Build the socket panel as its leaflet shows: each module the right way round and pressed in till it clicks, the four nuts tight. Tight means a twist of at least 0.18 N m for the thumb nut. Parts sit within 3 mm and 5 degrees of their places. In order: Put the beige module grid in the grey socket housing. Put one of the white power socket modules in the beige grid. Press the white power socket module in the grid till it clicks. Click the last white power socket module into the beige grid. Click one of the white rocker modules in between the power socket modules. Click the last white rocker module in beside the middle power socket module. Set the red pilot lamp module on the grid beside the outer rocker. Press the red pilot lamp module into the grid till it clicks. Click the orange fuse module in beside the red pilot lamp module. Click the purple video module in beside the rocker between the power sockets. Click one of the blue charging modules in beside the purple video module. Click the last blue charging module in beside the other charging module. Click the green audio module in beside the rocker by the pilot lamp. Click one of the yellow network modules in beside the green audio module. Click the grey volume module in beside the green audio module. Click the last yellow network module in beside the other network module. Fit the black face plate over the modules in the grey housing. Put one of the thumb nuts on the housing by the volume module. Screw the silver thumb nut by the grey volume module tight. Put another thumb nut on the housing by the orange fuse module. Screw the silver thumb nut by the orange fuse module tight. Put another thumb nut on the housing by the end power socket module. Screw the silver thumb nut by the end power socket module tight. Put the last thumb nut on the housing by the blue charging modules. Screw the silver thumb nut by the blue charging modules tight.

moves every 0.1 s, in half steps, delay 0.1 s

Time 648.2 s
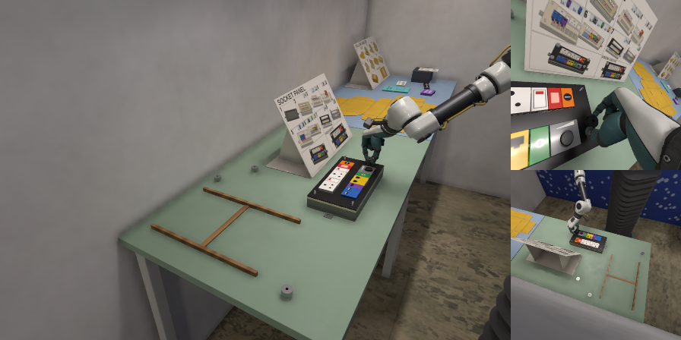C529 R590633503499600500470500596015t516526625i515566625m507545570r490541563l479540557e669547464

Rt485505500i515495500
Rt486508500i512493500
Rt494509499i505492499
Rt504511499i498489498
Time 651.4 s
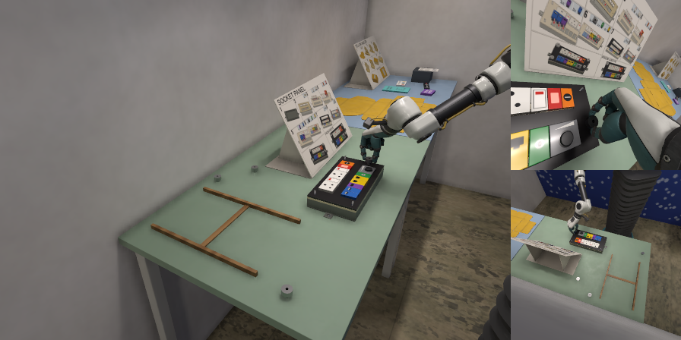C529 R590633504499600500470500596007t507531625i523561626m507545570r490541563l479540557e669547464

Rt510513496
Ri499487496
Rt503499500i499501500
Rt502496500i499504500
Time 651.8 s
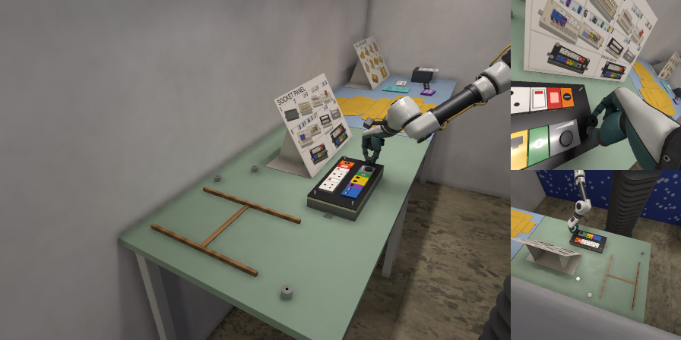C529 R590633504500600500470500596010t515529625i516563626m507545570r490541563l479540557e669547464

Rt500495500i499504500
Rt495497500i505502500
Rt488502500i511498500
Rt484506500i514494500
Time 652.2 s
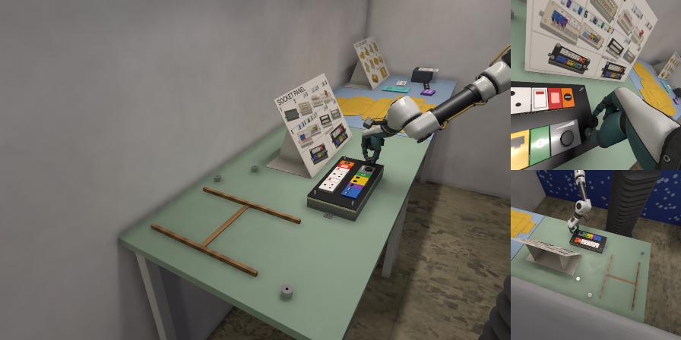C529 R590633503499600500470500596017t515524625i516567626m507545570r490541563l479540557e669547464

Rt488509499i511492499
R500498498t496509499i504492499
Rt505511499i496489498
Rt510512499i493488497
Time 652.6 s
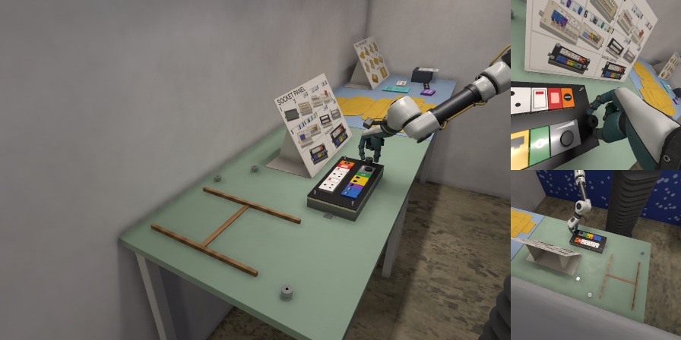C529 R590633503499600500470500596005t500532624i531559625m507545570r490541563l479540557e669547464

Rt511507500i494490497
Ri495491497
Rt511507499i494491496
Rt511507498
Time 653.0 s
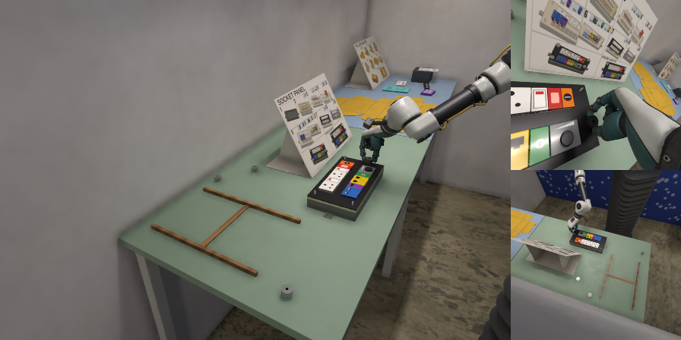C529 R590633503499600500470500596002t503534625i528558626m507545570r490541563l479540557e669547464

Rt511508497i493491495
Rt512509497i494490496
Rt512510497i494489496
Rt511512496i495488496
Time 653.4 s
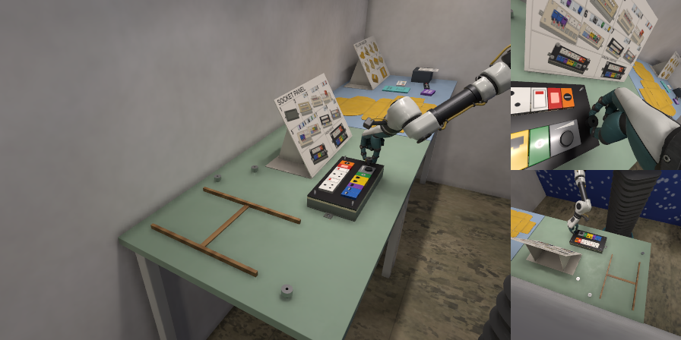C529 R590633503499600500470500596007t508531625i522561626m507545570r490541563l479540557e669547464

Ri497488496
Rt503499500i497501500
Rt502496500i499504500
Rt501496500i499505500
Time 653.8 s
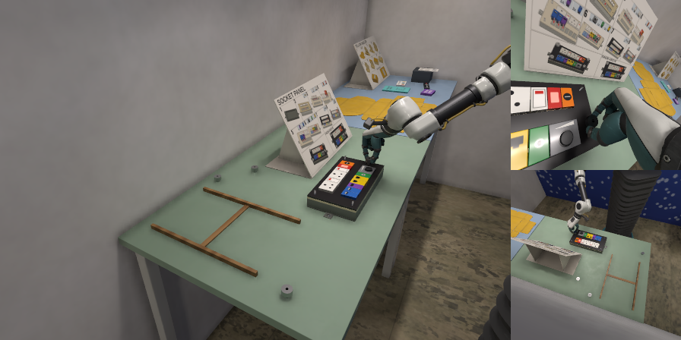C529 R590633503500600500470500596010t516528625i516563626m507545570r490541563l479540557e669547464

Rt497497499i502503499
Rt490500500i509500500
Rt485504500i514496500
Rt486507500i514493500
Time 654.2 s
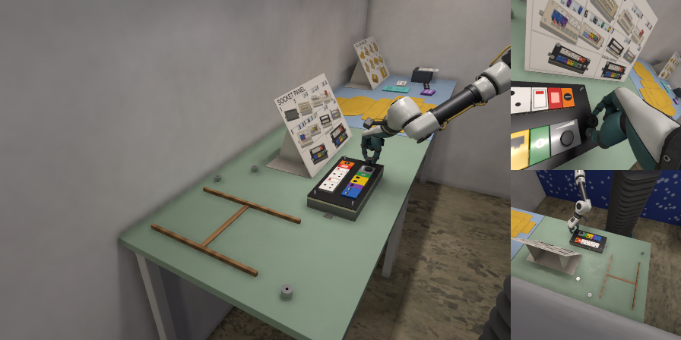C529 R590633503499600500470500596016t512525624i518567625m507545570r490541563l479540557e669547464

Rt493509499i507492499
Rt502511499i499490498
Rt508512499i493488497
Rt510511499i493488497
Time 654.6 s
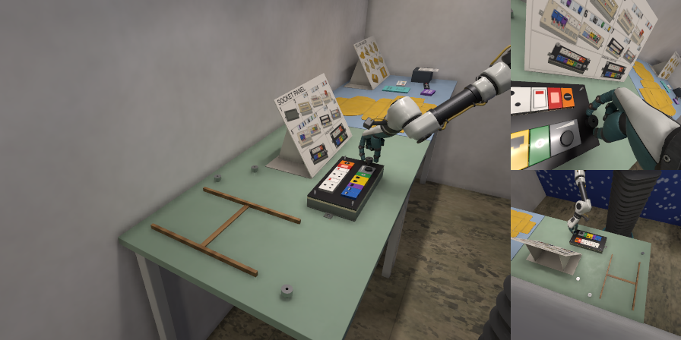C529 R590633503499600500470500596003t501534624i531558625m507545570r490541563l479540557e669547464

Rt510507499i494491497
Rt511507499
Ri494491496
Rt512508498i493491496
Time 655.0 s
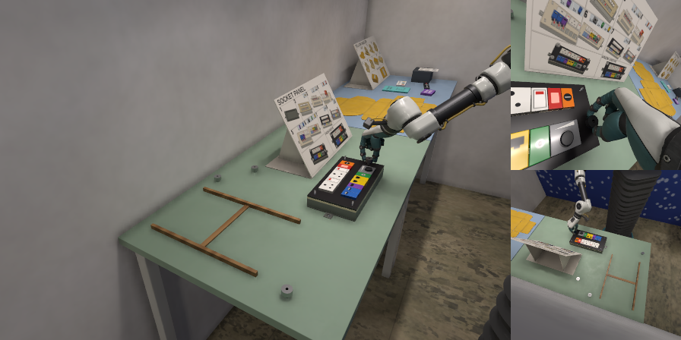C529 R590633503499600500470500596002t503534624i528558626m507545570r490541563l479540557e669547464

Rt513508497i493491496
Rt513510497i494490496
Rt512512496i495489495
Rt510513496i496488496
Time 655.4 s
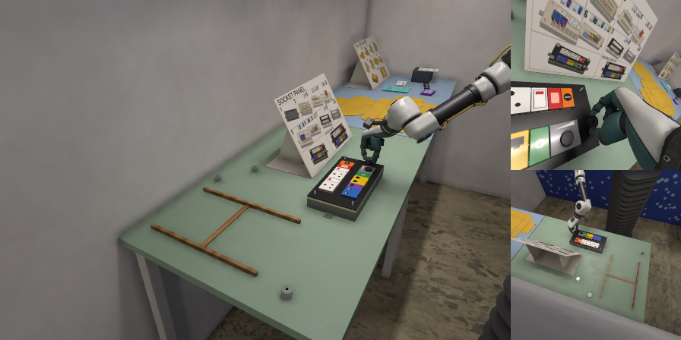C529 R590633503499600500470500596009t509529625i521562626m507545570r490541563l479540557e669547464

hold
Rt503498500i498502500
Rt502496500i500505500
Rt500496500i501504500
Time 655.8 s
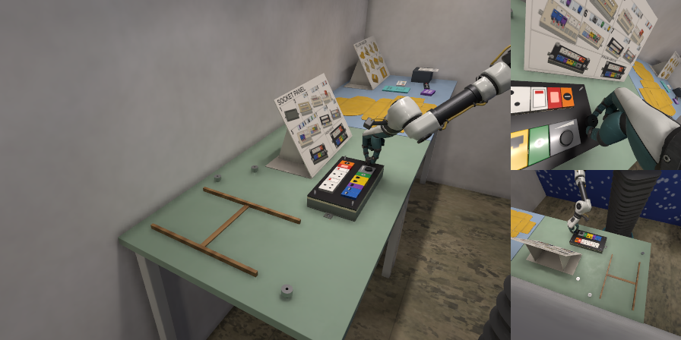C529 R590633503500600500470500596011t515528625i515563626m507545570r490541563l479540557e669547464

Rt493498500i506502500
Rt487503500i512497500
Rt484507500i514493500
Rt489509499i510492499
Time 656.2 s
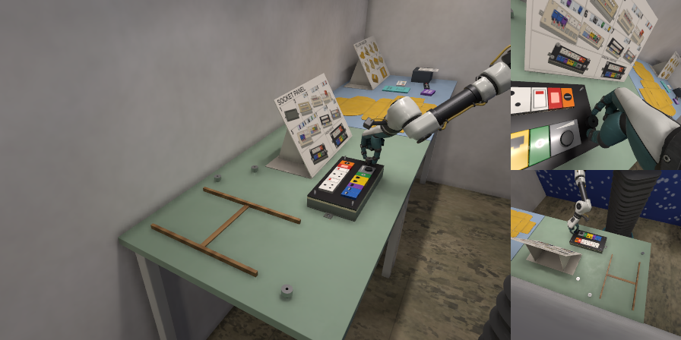C529 R590633503500600500470500596016t509525625i521567626m507545570r490541563l479540557e669547464

Rt498510499i502491498
Rt507511499i496489497
Rt511512499i493487497
Rt511507500i493490498
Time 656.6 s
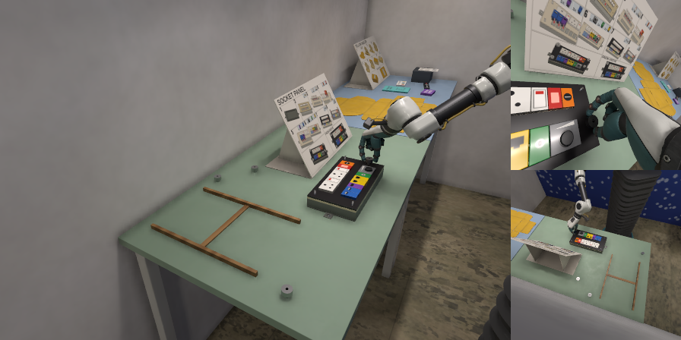C529 R590633503500600500470500596001t501535624i530558625m507545570r490541563l479540557e669547464

Rt511507499i493491497
Rt511507499
Rt512508498i494490495
Rt512509497i493490495
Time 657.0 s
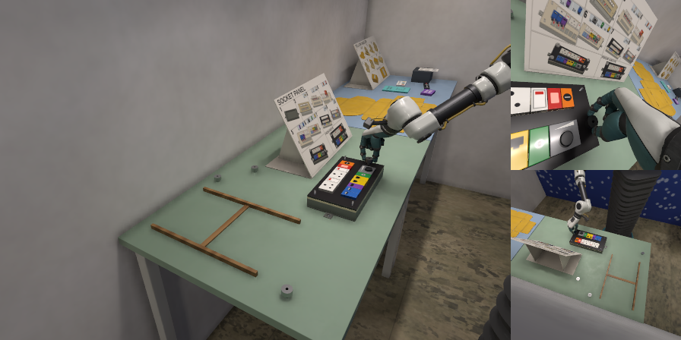C529 R590633504499600500470499596004t504533625i527560626m507545570r490541563l479540557e669547464

Rt512510496i493489495
Rt511511496i494488495
Rt510512496i497487496
Ri499487496
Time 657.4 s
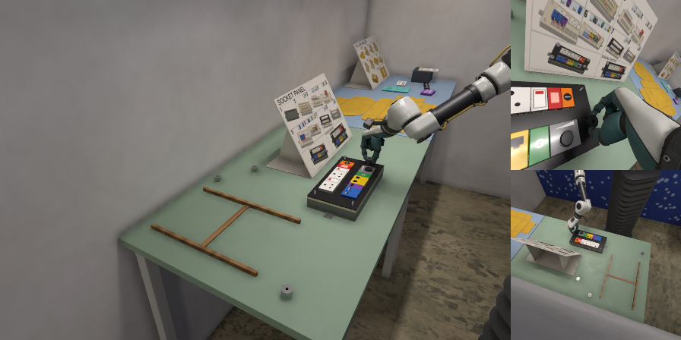C529 R590633503499600500470500596009t512529624i518563626m507545570r490541563l479540557e669547464

Rt503499500i499501500
Rt501496500i499504500
Rt500495500i499504500
Rt496497500i503503500
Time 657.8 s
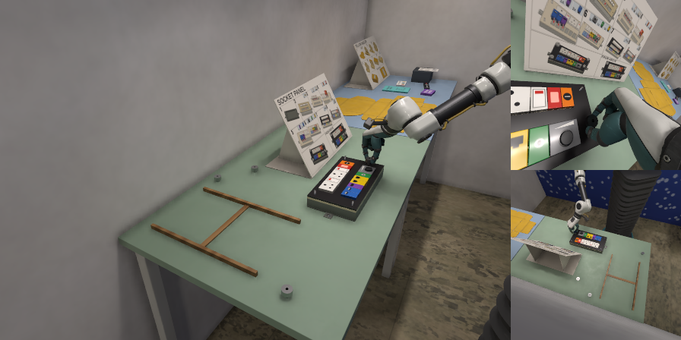C529 R590633503499600500470500596013t516527625i515565626m507545570r490541563l479540557e669547464

Rt489501500i510499500
Rt484505500i514495500
Rt486508500i513492500
Rt494509499i505492499
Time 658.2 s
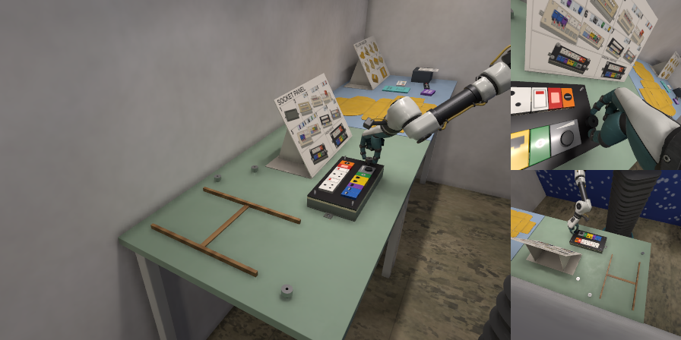C529 R590633503499600500470500596014t506526625i525565626m507545570r490541563l479540557e669547464

Rt504511499i497490498
Rt510512498i493488496
Rt512507500i494490497
Ri495491497
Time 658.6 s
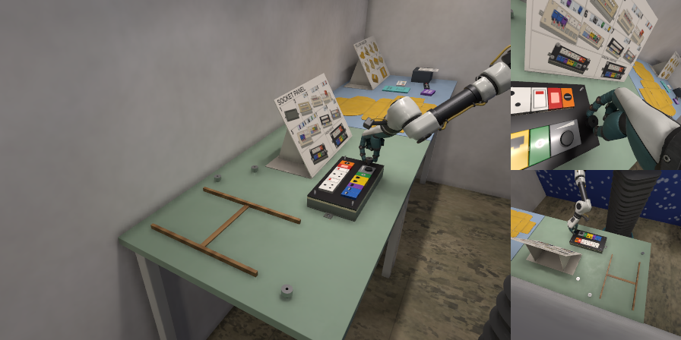C529 R590633503499600500470500596000t502536624i529557625m507545570r490541563l479540557e669547464

Rt511506499i495491497
Rt511507498i494491496
Rt511508498i493491496
Rt512509497i493490495
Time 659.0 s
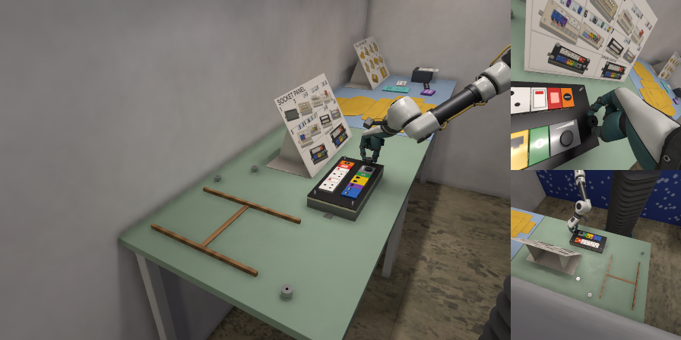C529 R590633503499600500470500596004t505533624i527559626m507545570r490541563l479540557e669547464

Rt512510497i494490496
Rt511512496i495489496
Rt510513496
Rt504500500i497500500
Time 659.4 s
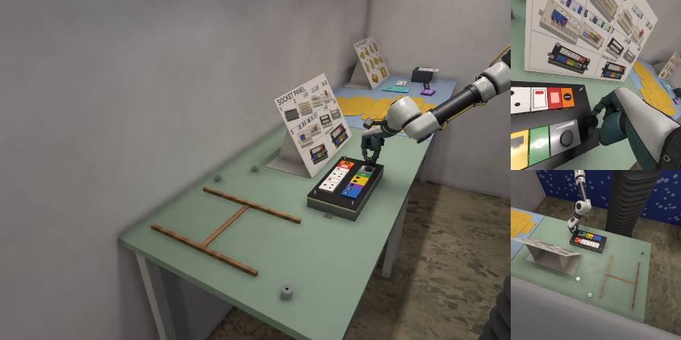C529 R590633503500600500470500596009t512529625i518562626m507545570r490541563l479540557e669547464

Rt503497500i499503500
Rt502496500i499505500
Rt499497499i502503499
Rt492499500i508501500
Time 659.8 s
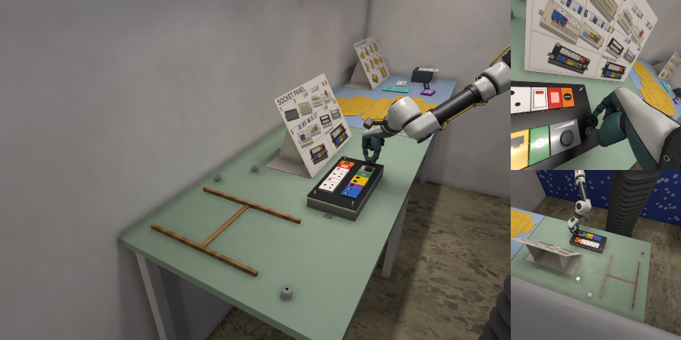C529 R590633503499600500470500596014t516526625i515565626m507545570r490541563l479540557e669547464

Rt486503500i513497500
Rt485507500i514493500
Rt491509499i508492499
Rt500510499i500490498
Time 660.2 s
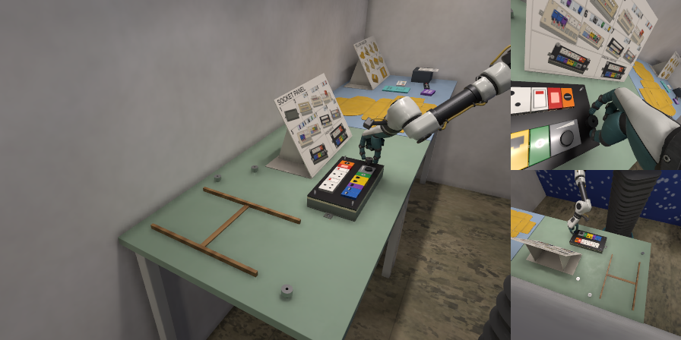C529 R590633503500600500470500596012t503527625i528564626m507545570r490541563l479540557e669547464

Rt507512499i494488497
Rt510512499i493488497
Rt510507500i494491498
Rt511507499
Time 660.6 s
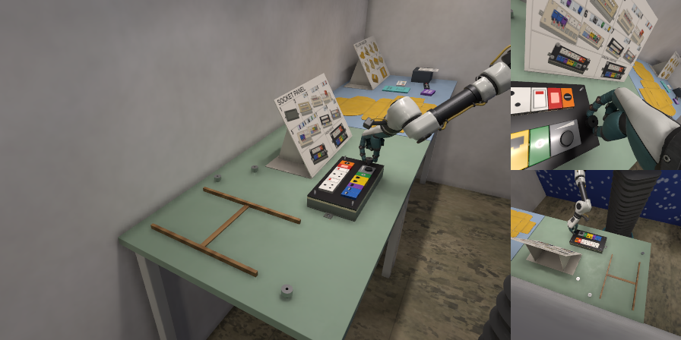C529 R590633503499600500471500596001t502535624i529557625m507545570r490541563l479540557e669547464

Rt511507498i494491496
Rt512508498i494491496
Rt512509497i493491495
Rt513510497i494490496
